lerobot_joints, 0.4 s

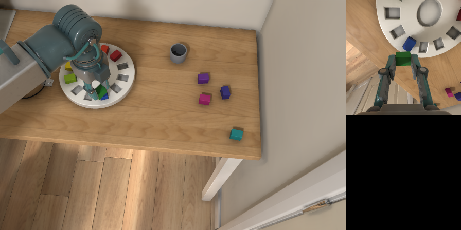R joints 40 91 115 125 0 -91 -96, 586 -449 85, 0 -1 -100, 83 -56 0, 29. Torso joints 605. Base. Camera 185 -641 801, 43 -1 -90, 7 -100 4
{"j1.pos": 39.8, "j2.pos": 91.5, "j3.pos": 115.2, "j4.pos": 124.6, "j5.pos": -0.4, "j6.pos": -91.4, "j7.pos": -95.7, "grip.pos": 30, "t1.pos": 605.0, "forward.pos": 0.0, "left.pos": 0.0, "turn_left.pos": 0.0}

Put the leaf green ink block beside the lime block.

{"j1.pos": 33.7, "j2.pos": 89.9, "j3.pos": 103.8, "j4.pos": 113.1, "j5.pos": -0.1, "j6.pos": -89.9, "j7.pos": -87.0, "grip.pos": 21, "t1.pos": 605.0, "forward.pos": -0.1, "left.pos": 0.0, "turn_left.pos": 0.0}
